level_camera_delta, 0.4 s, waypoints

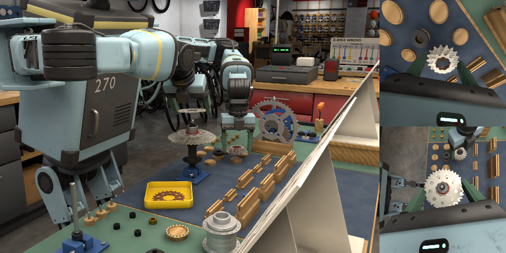R 6 232 1059, 20 80 57, 96 -5 -27, 87. L 161 403 1211, 0 100 0, 100 0 1, 75. Camera 451, 0 26 97, 100 0 0

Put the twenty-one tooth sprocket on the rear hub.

R500513508508505502490 L500500500500500500490
